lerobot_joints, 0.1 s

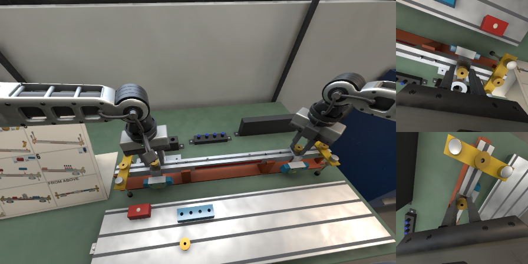R joints 77 77 -87 109 -96 82 88, 386 -371 114, 0 0 -100, -82 -57 0, 23. L joints 91 32 -103 110 -93 78 83, 389 89 115, 0 0 -100, -8 100 0, 33. Torso joints 448. Base. Head -7 46. Camera 120 -10 502, 69 -8 -72, -12 -99 0
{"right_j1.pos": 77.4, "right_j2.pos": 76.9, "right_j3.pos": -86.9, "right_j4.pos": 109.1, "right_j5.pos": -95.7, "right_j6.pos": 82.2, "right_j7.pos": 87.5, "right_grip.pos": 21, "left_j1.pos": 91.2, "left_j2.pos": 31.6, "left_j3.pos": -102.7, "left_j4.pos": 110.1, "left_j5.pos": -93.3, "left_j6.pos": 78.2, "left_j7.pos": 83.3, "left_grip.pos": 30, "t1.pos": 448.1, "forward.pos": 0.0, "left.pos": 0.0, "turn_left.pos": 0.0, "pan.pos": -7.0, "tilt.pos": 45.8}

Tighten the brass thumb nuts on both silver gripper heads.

{"right_j1.pos": 76.6, "right_j2.pos": 76.9, "right_j3.pos": -85.9, "right_j4.pos": 109.1, "right_j5.pos": -95.8, "right_j6.pos": 82.5, "right_j7.pos": 116.0, "right_grip.pos": 0, "left_j1.pos": 91.3, "left_j2.pos": 31.6, "left_j3.pos": -102.8, "left_j4.pos": 110.1, "left_j5.pos": -93.2, "left_j6.pos": 78.2, "left_j7.pos": 111.9, "left_grip.pos": 30, "t1.pos": 447.3, "forward.pos": -0.2, "left.pos": 0.0, "turn_left.pos": 0.0, "pan.pos": -6.9, "tilt.pos": 45.8}
